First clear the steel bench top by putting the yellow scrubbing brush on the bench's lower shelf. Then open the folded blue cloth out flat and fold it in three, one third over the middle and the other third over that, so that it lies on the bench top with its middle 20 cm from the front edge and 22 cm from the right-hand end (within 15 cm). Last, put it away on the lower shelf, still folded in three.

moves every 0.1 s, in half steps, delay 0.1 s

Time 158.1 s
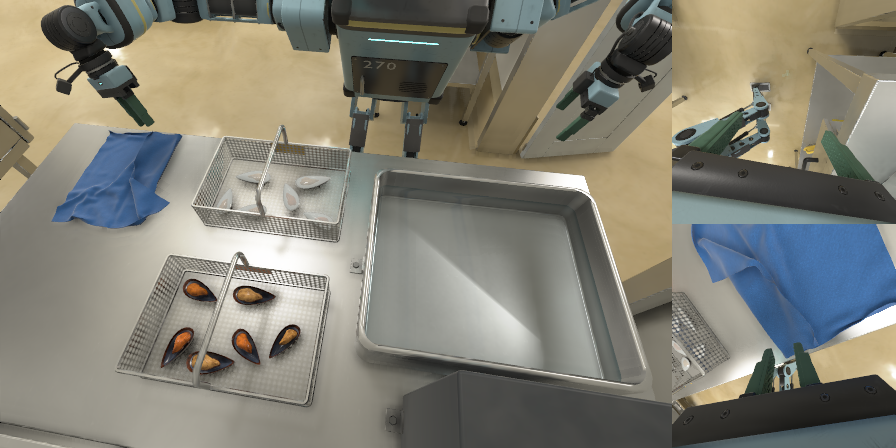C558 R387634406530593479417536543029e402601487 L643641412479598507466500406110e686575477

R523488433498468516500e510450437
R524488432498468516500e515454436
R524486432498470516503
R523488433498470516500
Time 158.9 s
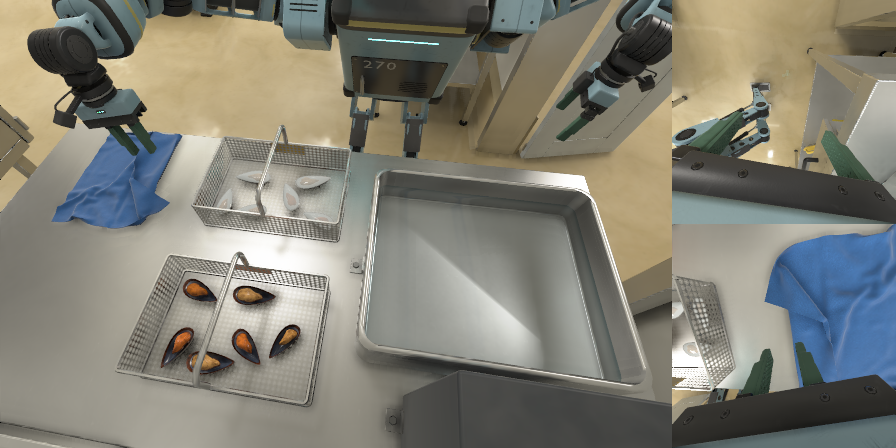C558 R397628377514598490401514500035e410581459 L643641412479598507466500406110e686575477

R524488432498470516500
R522486431500470516500
R521486435501472515500
R515492460500482510500
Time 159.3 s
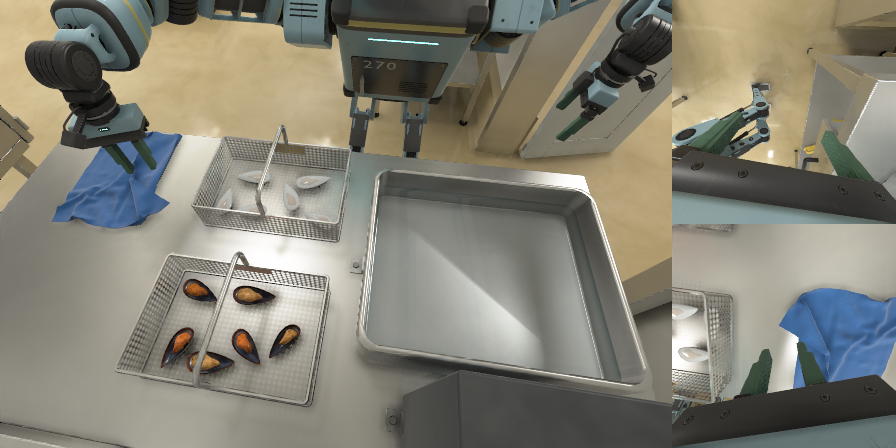C558 R403625361504600492403502475035e421577439 L643641412479598507466500406110e686575477

R505498487
hold
hold
hold
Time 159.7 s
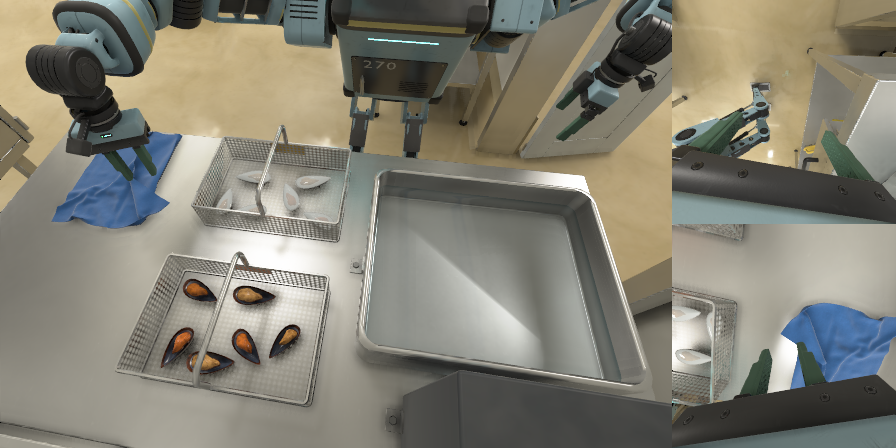C558 R403624359502600492404500472035e422577438 L643641412479598507466500406110e686575477

hold
R498534500
R498568498500502500500
R497584497500504500500
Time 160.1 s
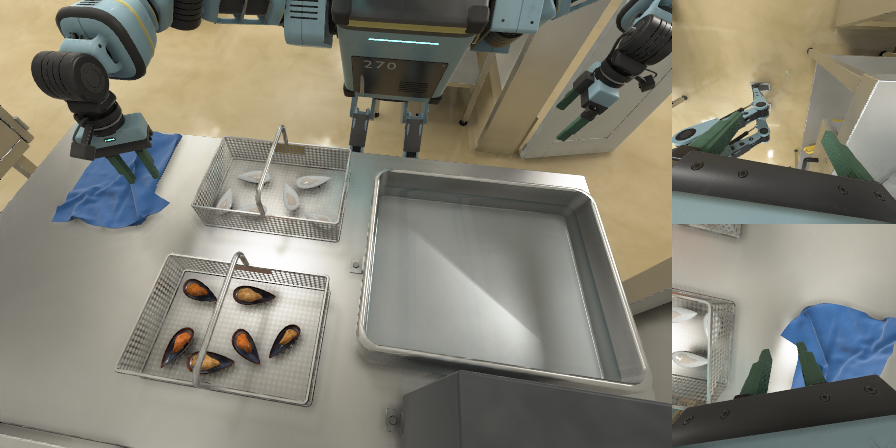C558 R403629359502600492404500472035e422578438 L643641412479598507466500406110e686575477

R498578498498504500500
R500566500498504500500
R500552500
R500540498
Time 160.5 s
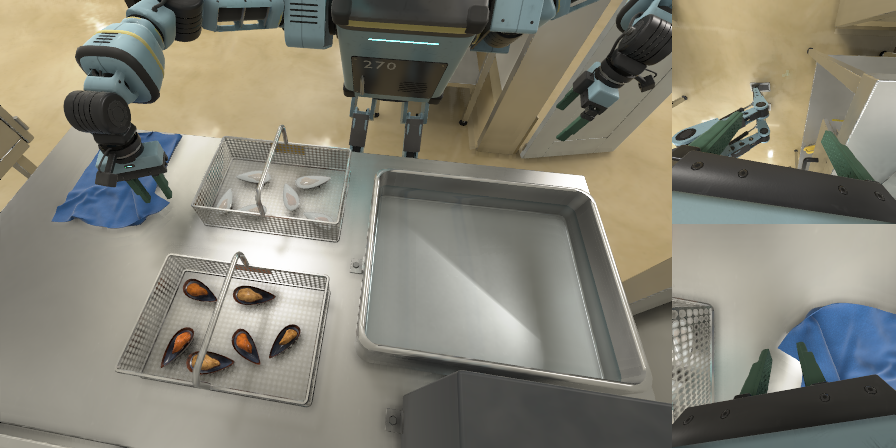C558 R403646358502600491403500475035e419585438 L643641412479598507466500406110e686575477

R500532500
R500518500
hold
hold
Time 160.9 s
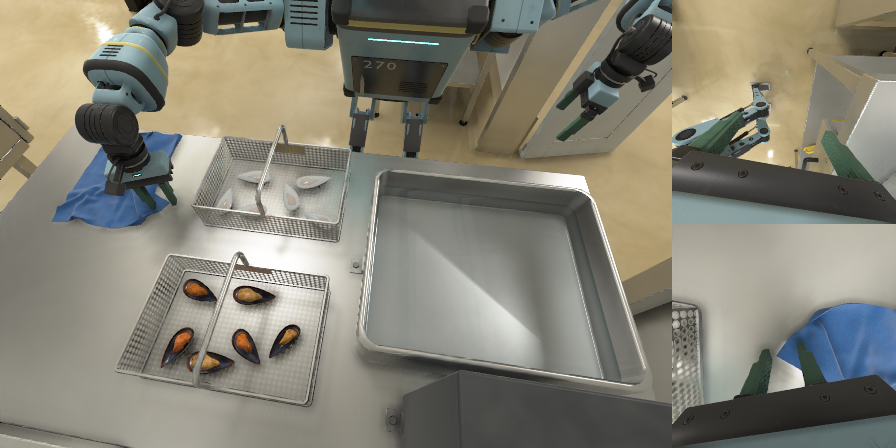C558 R403650358502600491403499475035e419586438 L643641412479598507466500406110e686575477

hold
R496502499502500498494
R492500498500500498486
R490500498500500500500
R490500498500500500491
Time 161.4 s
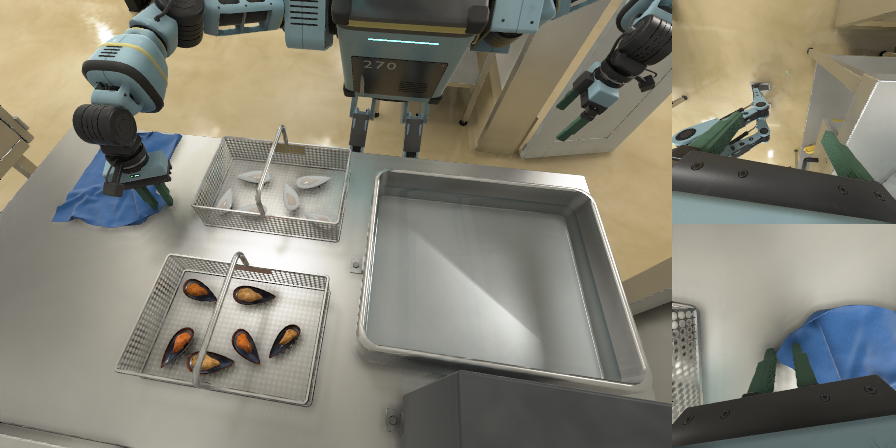C558 R402650358502600491403500475021e419587437 L643641412479598507466500406110e686575477

R492500498
R492500498500500500494
R492496498500500500494
R492494498500500500495
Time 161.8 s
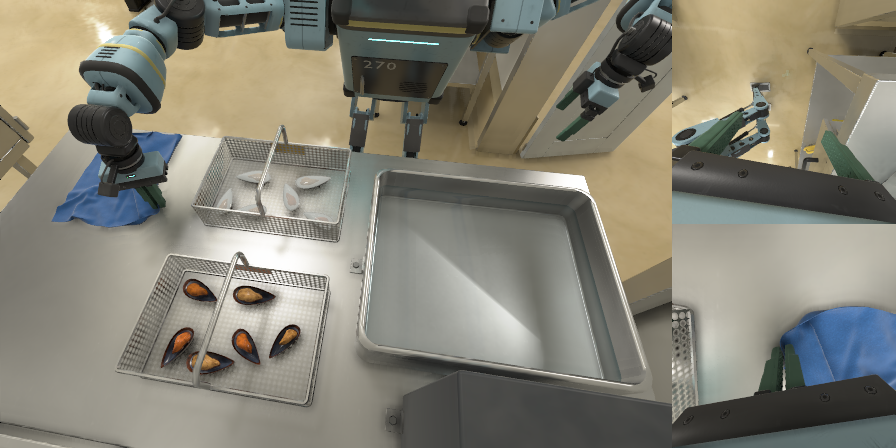C558 R400650358502600491403500475003e419587437 L643641412479598507466500406110e686575477

hold
R500496498
R500488498
R500480500
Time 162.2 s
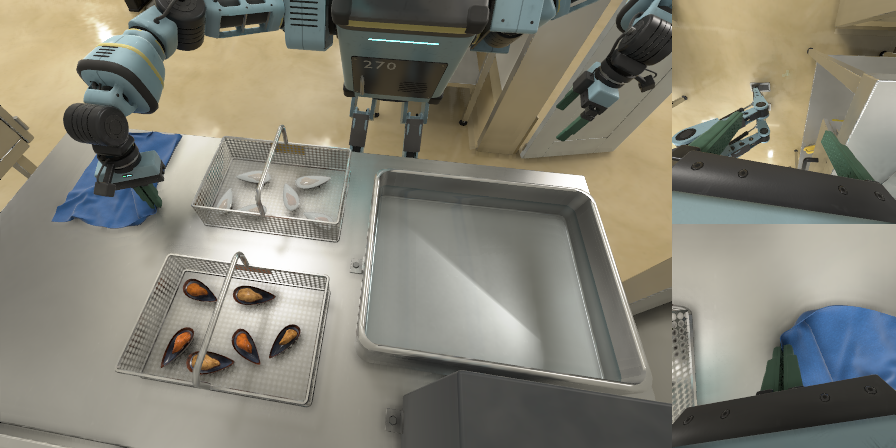C558 R399649357502600491403500475002e420587436 L643641412479598507466500406110e686575477

R500486500
hold
hold
R484482490494494499500
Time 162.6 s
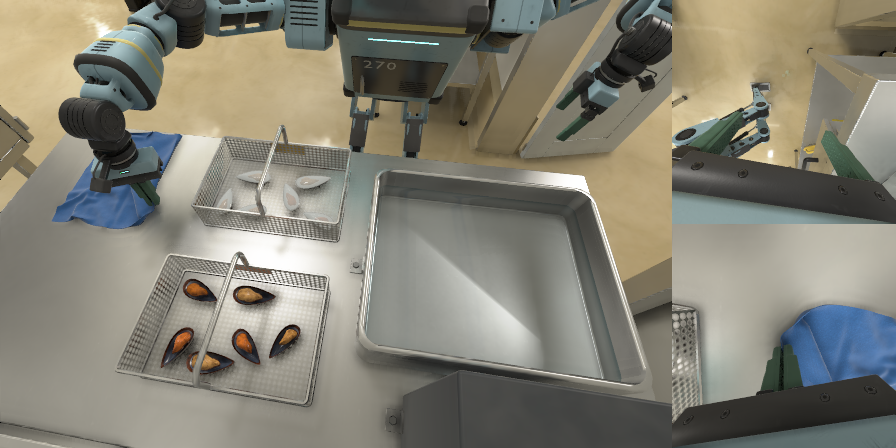C558 R399646357502600491403500475002e420586436 L643641412479598507466500406110e686575477

R468464480486488499500
R458462476477486503500
R455474473470484507500
R448484474467484511500
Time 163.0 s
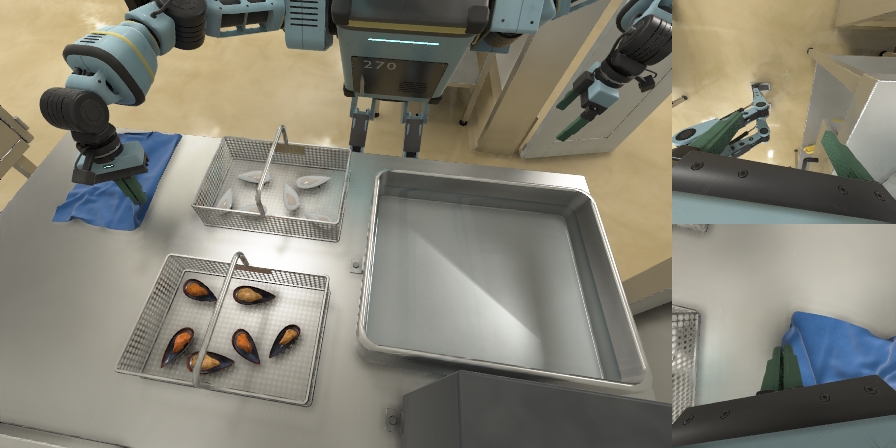C558 R394641354503598482405497469002e420587436 L643641412479598507466500406110e686575477

R448494476468482513500
R450504476470482516500
R452512477471484518500
R452524477475488519500
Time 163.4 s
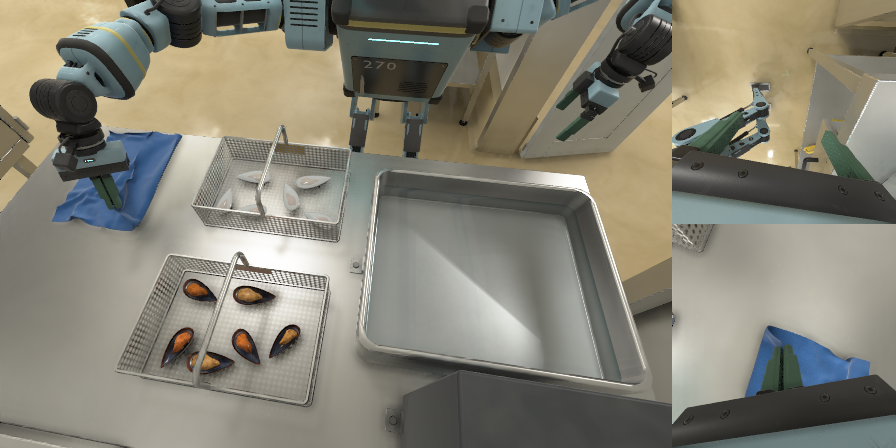C558 R383639349498592460411480459002e416589441 L643641412479598507466500406110e686575477

R451530479480494518523
R469518485
R489502493495500503500
R500496498
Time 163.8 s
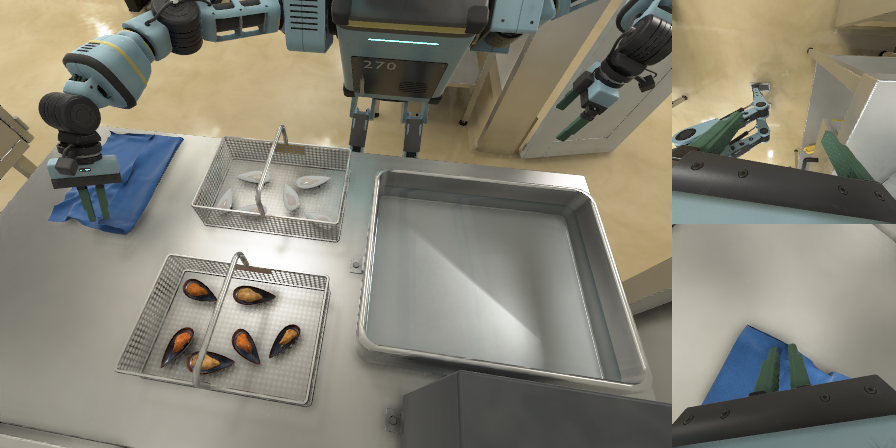C558 R374644344491584447416465458025e414594442 L643641412479598507466500406110e686575477

R500494502
R499474506
R499452512502502500506
R500446529505508497500
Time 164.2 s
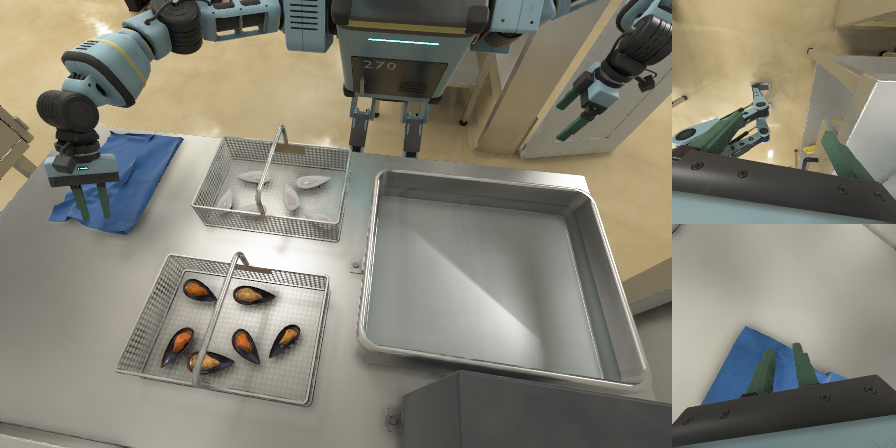C558 R374640345491584447416464458025e414591444 L643641412479598508466500406110e686575477

R499454543510514494514
R493466558514520491500
R493472568517526487510
R493472574517528487500
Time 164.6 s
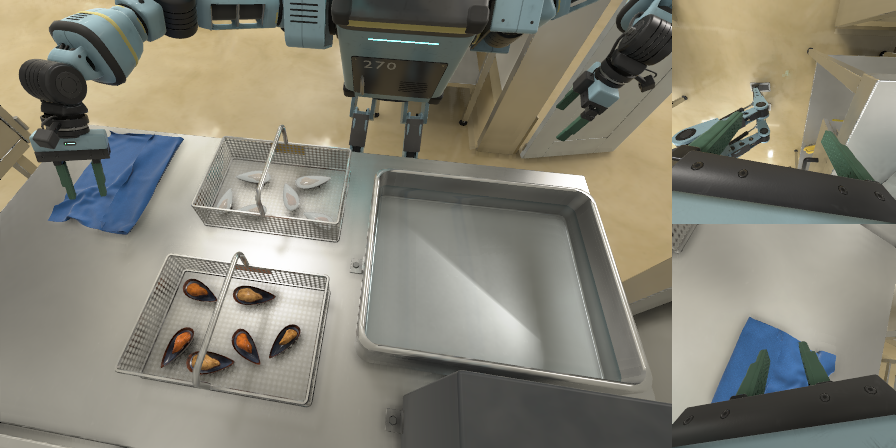C558 R373631353489588453411470465041e412587449 L643641412479598507466500406110e686575477

R493472576517526487509
R493472576517526487500
R493472574520528486510
R493472574520528486500
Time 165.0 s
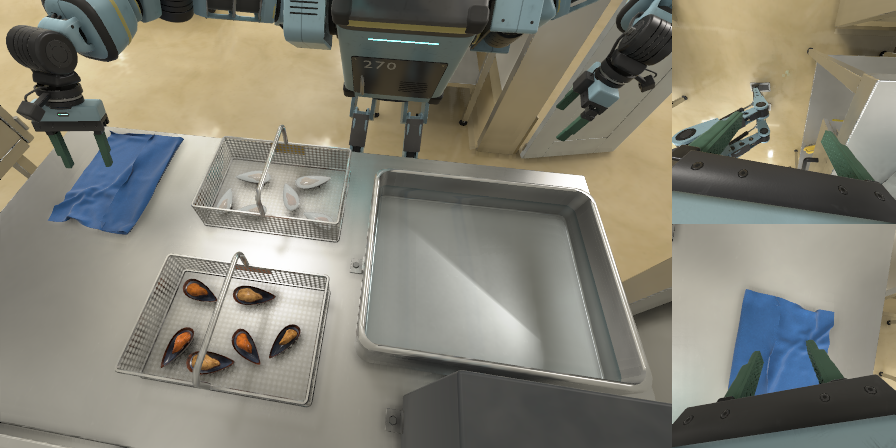C558 R371624371490594468403483483067e410582459 L643641412479598507466500406110e686575477

R493472574517526487510
R493472574517526487500
R493470576519526488509
R493470574519526488500
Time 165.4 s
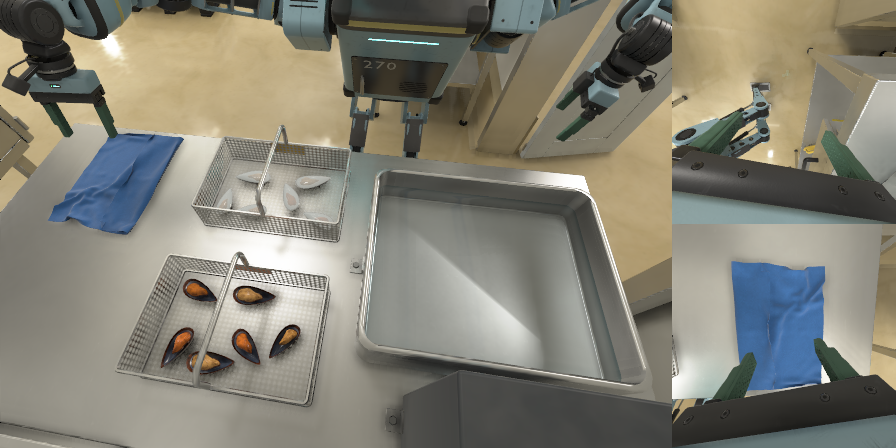C558 R370619385493598480400493498080e409580464 L643641412479598507466500406110e686575477

R495472569517526487500
R498482545512516492500
R500494516505506497500
hold
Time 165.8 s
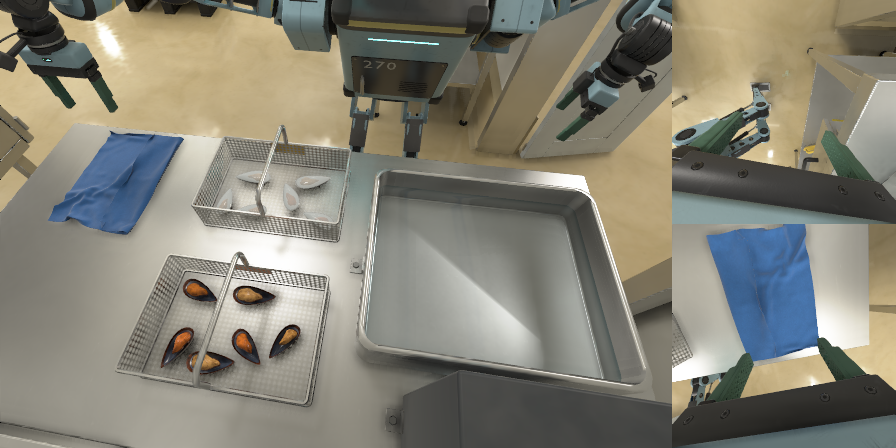C558 R369614399499600492401500515090e408579467 L643641412479598507466500406110e686575477

hold
R482524488494500501489
R466546478485500503478
R457558474481500504500
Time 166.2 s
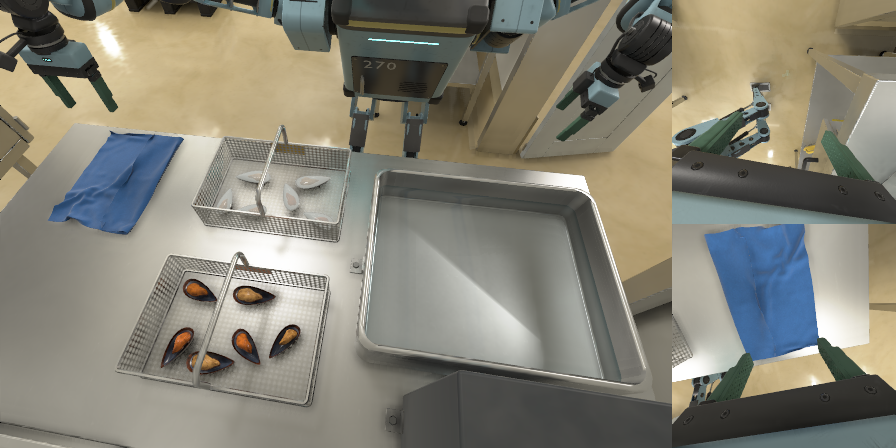C558 R368615398499600491401500515083e408579467 L643641412479598507466500406110e686575477

R457554474479500503488
R458554476481500504500
R459554474481500504489
R457554474481500504500
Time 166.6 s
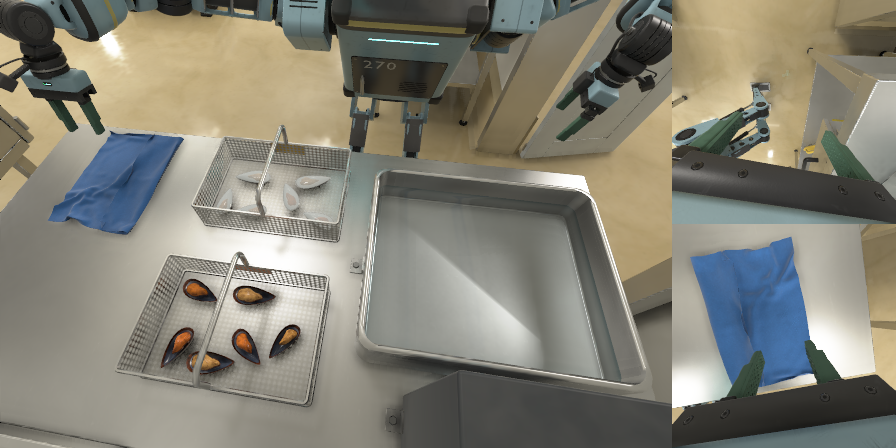C558 R358629392496597476401500515050e406587466 L643641412479598507466500406110e686575477

R457554474479502503488
R459554474479502503500
R462552477481500504500
R475544484487500503500
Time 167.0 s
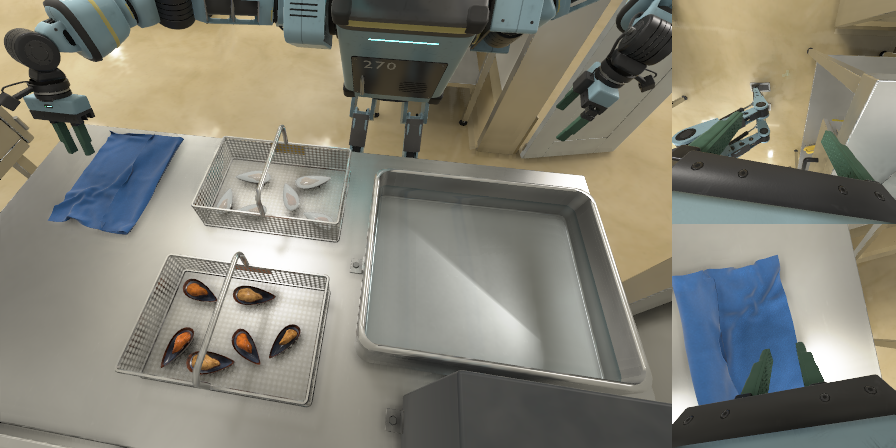C558 R349641386494592462401500516033e406593462 L643641412479598507466500406110e686575477

R487536493
R494528499
R498526500
R500516498
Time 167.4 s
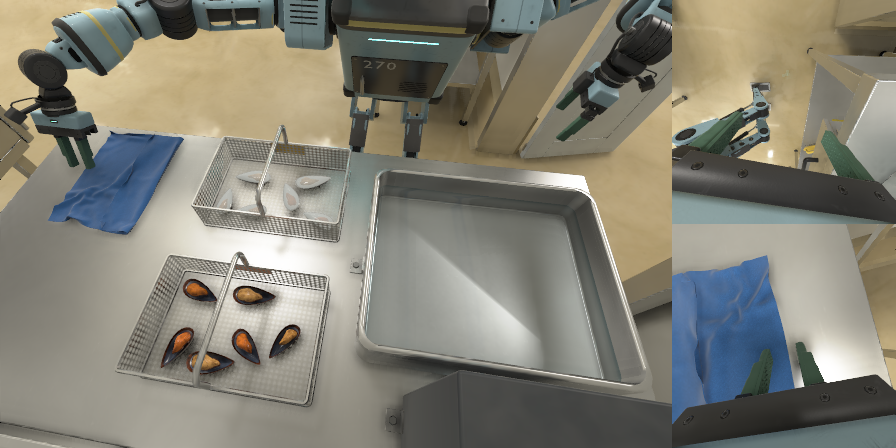C558 R346648385493591458401500516033e406596461 L643641412479598507466500406110e686575477

hold
hold
hold
R504502501500500500493
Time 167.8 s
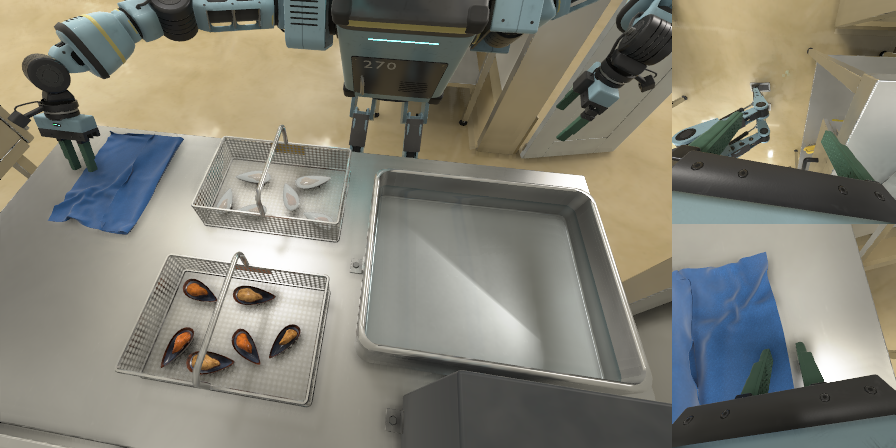C558 R346649385493590458401500516033e406596461 L643641412479598507466500406110e686575477

R506500499500500500487
R506500499
R507500497500500500494
R509500498
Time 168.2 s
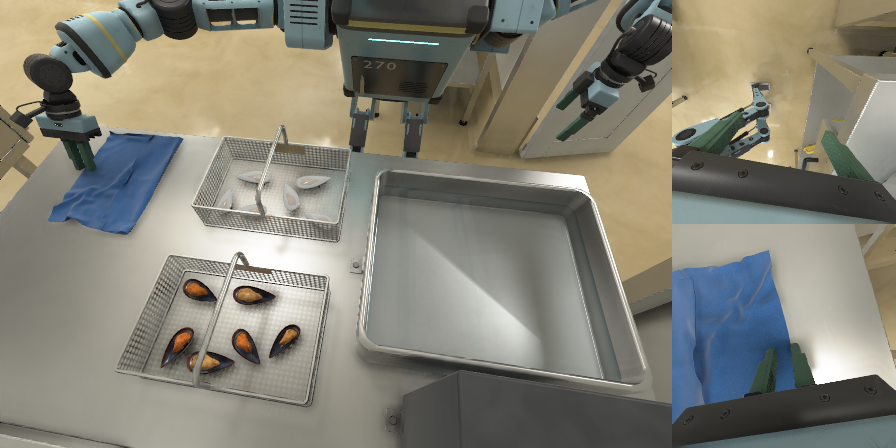C558 R348649385493590458401500516015e405596463 L643641412479598507466500406110e686575477

R508500500500500500493
R506498499500500500493
R506498499500500500495
hold
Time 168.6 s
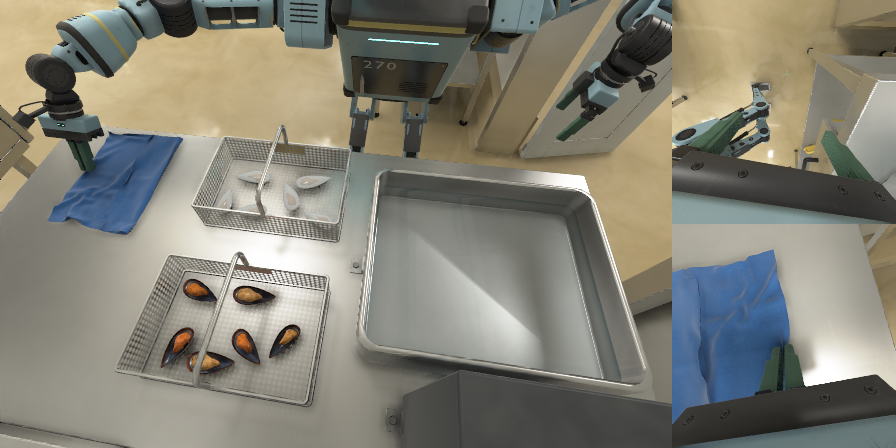C558 R349649384493590458401500516002e405596464 L643641412479598507466500406110e686575477

R502498500
R500488500
R500480500
R500484498
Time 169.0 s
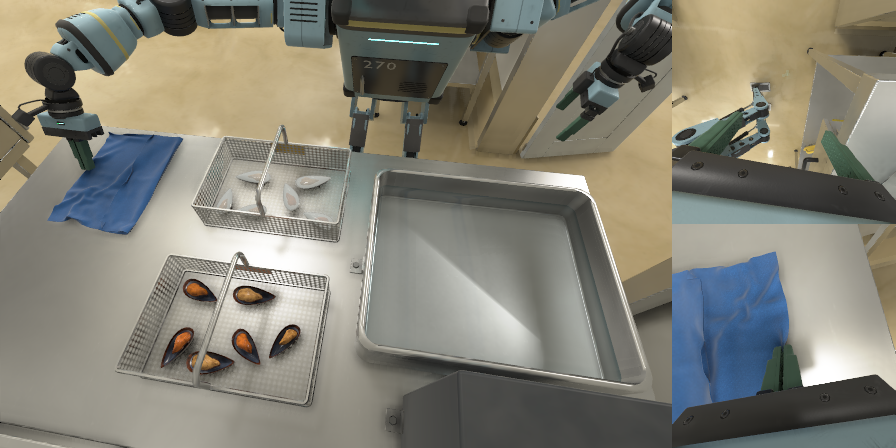C558 R350647384493590458401500516002e405595465 L643641412479598507466500406110e686575477

hold
hold
hold
R513474499502500502500
R528450496501500506500
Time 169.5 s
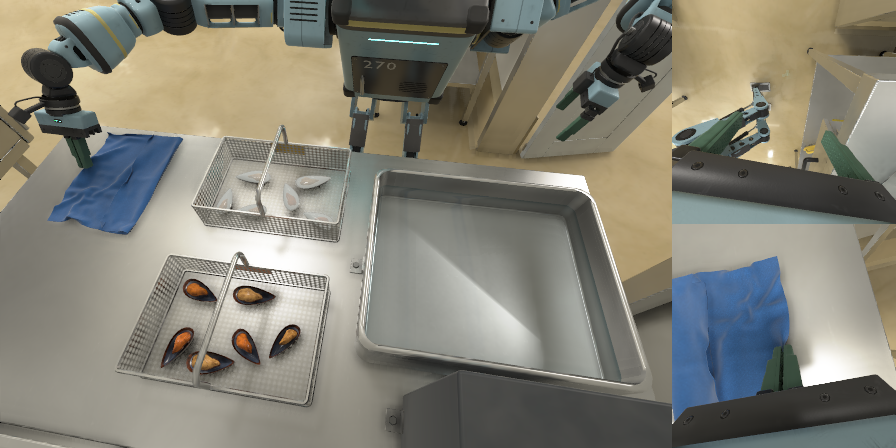C558 R350646384493590458401500516002e405594466 L643641412479598507466500406110e686575477

R541442493501500513500
R547454492504500519500
R554466490505498524500
R560476489506498528500
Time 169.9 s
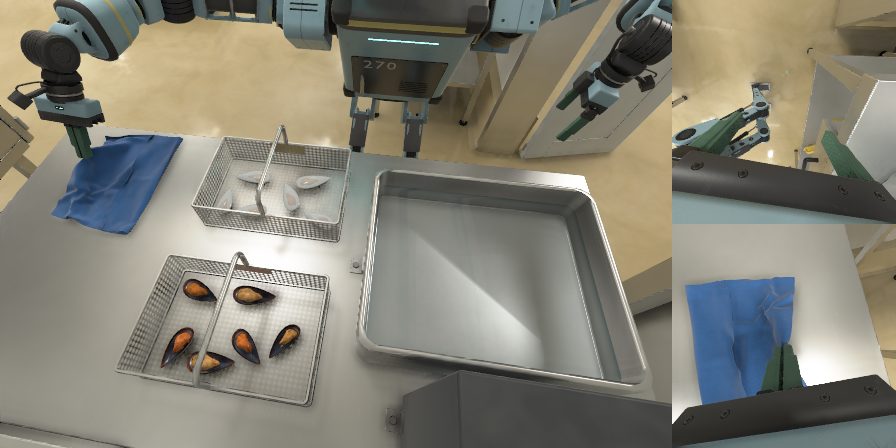C558 R359634383482590460402488516002e404591474 L643641412479598507466500406110e686575477

R562486489506500530500e497510524
R562494489505500532500e497508512
R562506489505500532500
R562512489505500534500
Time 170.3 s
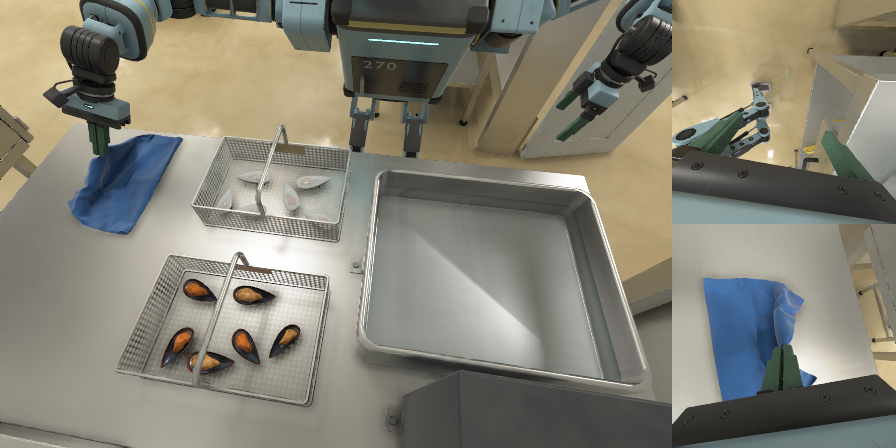C558 R372632381462585463407465515002e403591477 L643641412479598507466500406110e686575477

R558522490507500534500
R553528492507498532500
R551538491505498522500
R544544494502500511523
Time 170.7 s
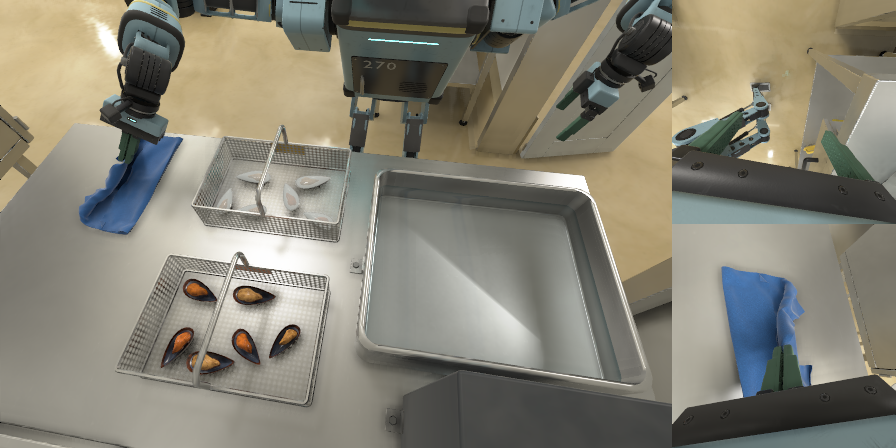C558 R382636379444576466417445514002e404589474 L643641412479598507466500406110e686575477

R528528496
R508506500
R500496500
R502494500
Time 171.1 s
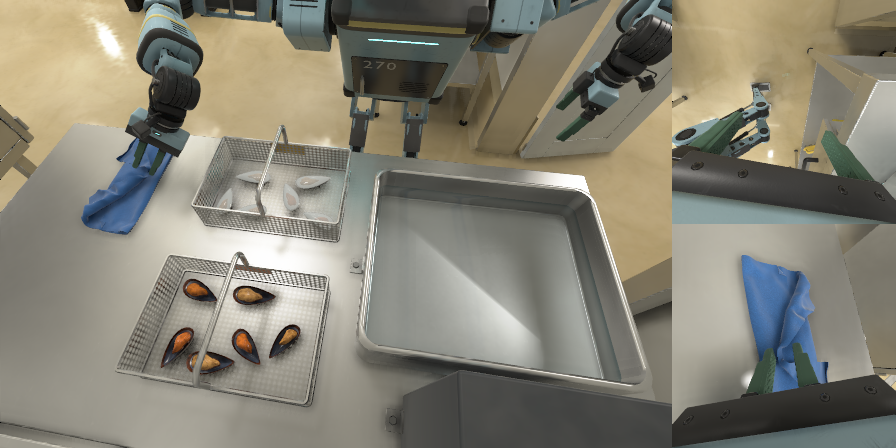C558 R389641378441573466420441513025e405588471 L643641412479598508466500406110e686575477

R513476499
R521456499500500498509
R513450505504502491500
R499456514508504483514
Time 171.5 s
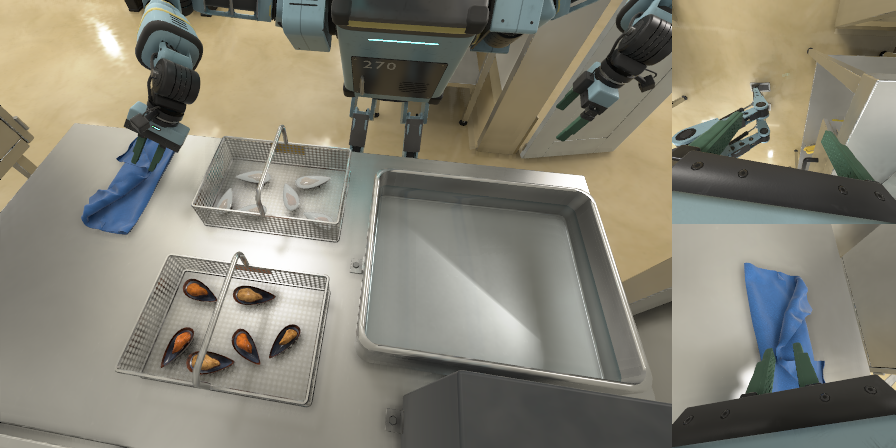C558 R391635378442574467419442513034e405586471 L643641412479598507466500406110e686575477

R483464523510504476500
R473468529511504470514
R471468530511504468500
R470466532511506470513
